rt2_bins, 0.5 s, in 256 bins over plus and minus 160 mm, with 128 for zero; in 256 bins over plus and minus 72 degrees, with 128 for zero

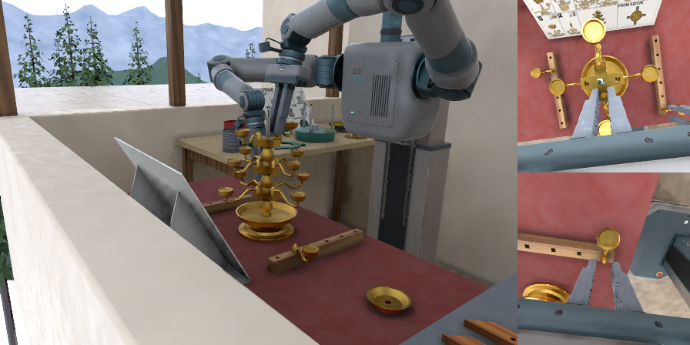R 389 -210 83, 0 26 -97, -100 0 0, 28. L 510 3 288, 24 0 -97, -1 -100 0, 15. Base. Camera 1184 852 463, -57 -78 -26, -81 59 1

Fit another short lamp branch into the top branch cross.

0 128 128 128 128 128 128 200 128 128 123 128 128 128 254 128 128 128
